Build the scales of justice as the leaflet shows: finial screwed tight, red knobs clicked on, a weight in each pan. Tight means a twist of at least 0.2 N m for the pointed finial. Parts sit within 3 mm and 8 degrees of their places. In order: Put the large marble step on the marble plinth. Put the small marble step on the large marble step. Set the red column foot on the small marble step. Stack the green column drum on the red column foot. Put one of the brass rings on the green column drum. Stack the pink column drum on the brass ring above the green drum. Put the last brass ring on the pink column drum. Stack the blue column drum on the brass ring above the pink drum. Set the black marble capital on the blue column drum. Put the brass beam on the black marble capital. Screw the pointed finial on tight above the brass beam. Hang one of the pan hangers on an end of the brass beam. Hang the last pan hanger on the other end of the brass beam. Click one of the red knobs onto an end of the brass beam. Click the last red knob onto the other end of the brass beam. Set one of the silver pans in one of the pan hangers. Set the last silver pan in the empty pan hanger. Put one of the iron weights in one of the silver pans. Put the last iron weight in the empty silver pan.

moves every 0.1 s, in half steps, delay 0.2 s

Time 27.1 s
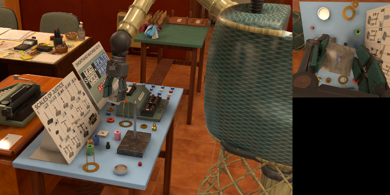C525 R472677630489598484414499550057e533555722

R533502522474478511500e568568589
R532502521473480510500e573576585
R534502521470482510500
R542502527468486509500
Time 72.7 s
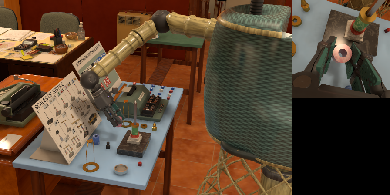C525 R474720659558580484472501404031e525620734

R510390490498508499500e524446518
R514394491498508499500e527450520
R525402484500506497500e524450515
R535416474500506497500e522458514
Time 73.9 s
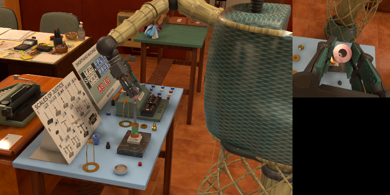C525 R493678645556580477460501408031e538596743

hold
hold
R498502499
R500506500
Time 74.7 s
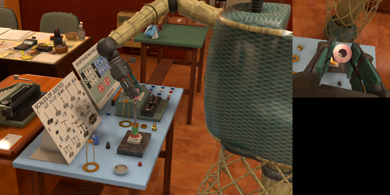C525 R494680645556579477460501408031e537598743

R500510500
R500510500
R501508498
R501504498
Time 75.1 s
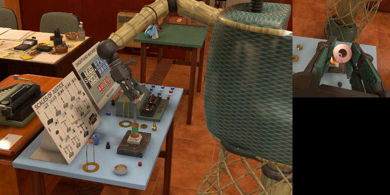C525 R494682645556579477460501408031e537599743

hold
hold
R498512499
R498526499
R500540500
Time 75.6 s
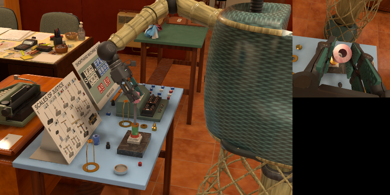C525 R494683645556579477460501408031e537600743

R500550500
R500560500e492536497
R501568498e491544496
R501572498e491540496
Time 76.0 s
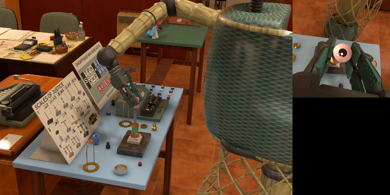C525 R494691645556579477460501408031e535603742

R501570498e491538496
R501558498
R501542498500500503500
R501522498
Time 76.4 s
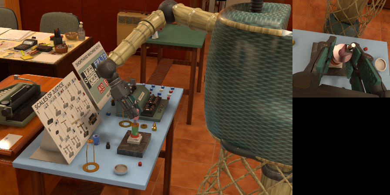C525 R494706645557579477460501408031e533612741

R500506500
hold
hold
R501500498500500500519
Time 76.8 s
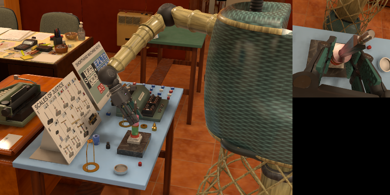C525 R494712645556580477460501408031e532615740

hold
hold
hold
R486492505
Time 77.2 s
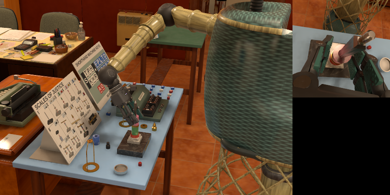C525 R494712645556580477460501408050e532615740

R464480515
R448470526500498503500
R442466537504496508500e500476500
R458478549506492515500
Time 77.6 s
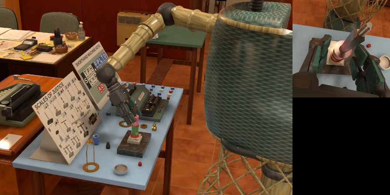C525 R491710646556580477460501408050e532614740

R488500559508490519500
R516524565508488523500
R534546568510484527500e556498542
R543556570510482530500e565506547
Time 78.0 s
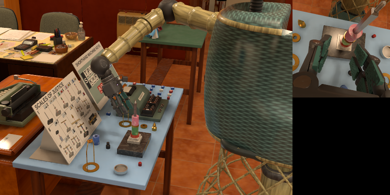C525 R482706656549585482465501406050e534608742

R548562569508484529500e573504550
R547560568507484530500e573506545
R548564566507484530500
R546562565506484532500e585518544
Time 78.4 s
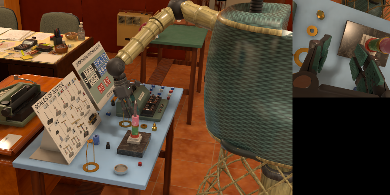C525 R491718671532594493476501403050e548609751

R545558564504484531500e590522543
R541552556502486527500e581520536
R531540541502488521500
R519526524502494514500
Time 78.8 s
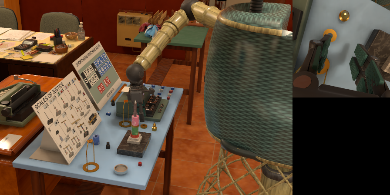C525 R502733687508600500489501401050e570613762

hold
R500500503502500501500
hold
hold
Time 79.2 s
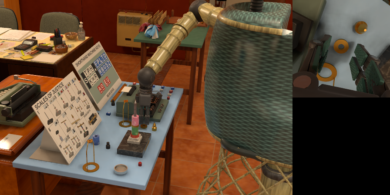C525 R506737691499600501493501400050e575614764

R498520499
R497538498e485524494
R497540498e489530494
R500532497
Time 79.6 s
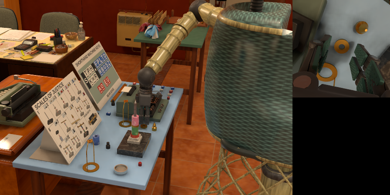C525 R506739692499600501493501400050e574615764

R503518500
hold
R500500500
hold
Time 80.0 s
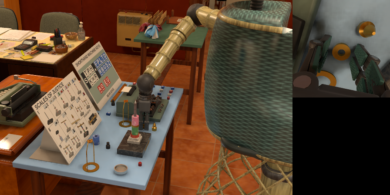C525 R505746691500600501493501400050e572619763

R498500499500500500490
R498500499500500500475
hold
R501502498
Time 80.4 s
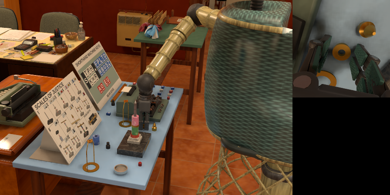C525 R505745692500600501493501400046e572619763

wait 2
R501496498500500500493
R500472497500500500504
R498442493e517472508
R496414482e511460506
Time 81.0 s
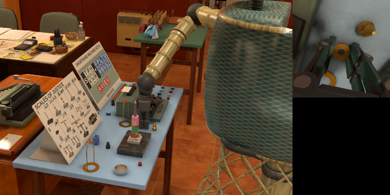C525 R505745691500600501493501400031e572619763

R496402469
R492398464e498452499
R489396462e494454495
R490398460e491450496
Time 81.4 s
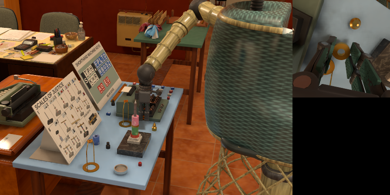C525 R505729688499600501493501400031e575611764

R491398458e488446493
R490398460e487448490
R491400458e485450486
R489400454e481448486
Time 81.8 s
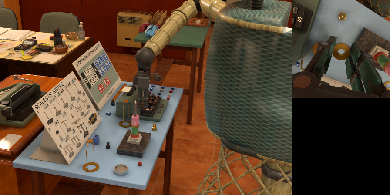C525 R502704679499600501493501400031e573597762

R487406448e470450480
R484424435e452456471
R480448420e434466465
R479478409e413478452
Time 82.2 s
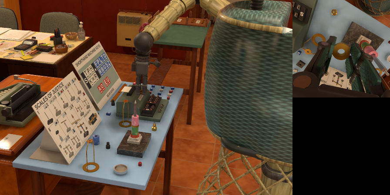C525 R500686670499600501493501400031e569589760

R478502406e405492446
R482512421e421502453
R488510443e445502466
R496506472
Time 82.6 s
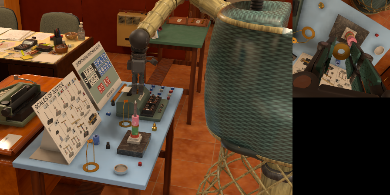C525 R496680652500600502493502400031e552584750

R500502490
hold
R500500500
R500500500
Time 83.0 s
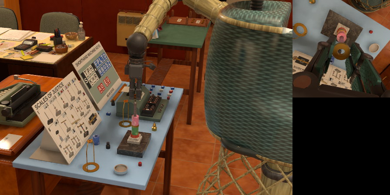C525 R494681644499600501493501400031e544584745

R500510500
R501520498
R501526498499500502500
R498526499e494518498
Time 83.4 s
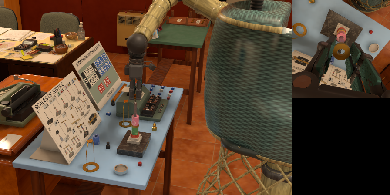C525 R494683644499600501493501400031e543585745

R498524499e494520501
R501526498e494518501
R501534498e493520500
R500542500e490526497
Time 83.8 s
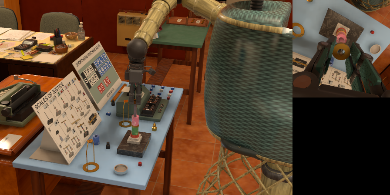C525 R494688644499600501493501400031e542588745

R500550500e486532495
R500556500e486534495
R500550500e488530493
R501536498e492522497
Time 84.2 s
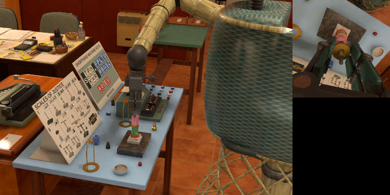C525 R494697644499600501493501400031e540593745

R501516498e495512496
Re500504500
hold
hold
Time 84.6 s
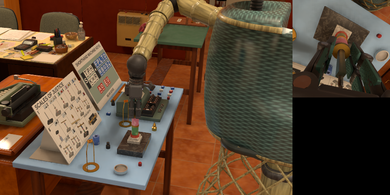C525 R494705644499600501493501400031e538598744

R500500500500500500515
hold
hold
hold
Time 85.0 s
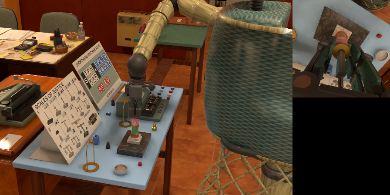C525 R494705644499600501493501400036e539598744

R498496499
R494480498
R486466499500502500500
R464478501500504500500e495492496
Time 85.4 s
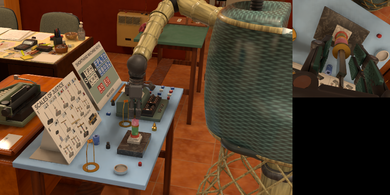C525 R494705644499600501493501400046e539598744

R442506504500506500500e483510490
R426536505500506500500e468524479
R420552507500508500500e462534471
R420562507500508500500e462544471
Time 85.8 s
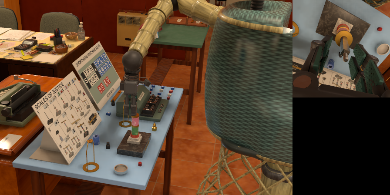C525 R487701645499600501490500400046e537596743

R422564507500508500500e465546474
R424566508502510501500e464546471
R423566509502510501500e464542468
R424564508502508501500e464542468
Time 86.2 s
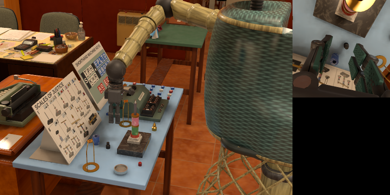C525 R470714647500600501485501401046e529605737

R430560507500508503500
R445548503499506502500
R460532503499504502500e483528480
R479516502
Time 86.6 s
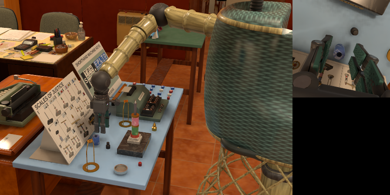C525 R454728649500600501478501402046e521614730

R494506501
hold
hold
R500520500502502501500
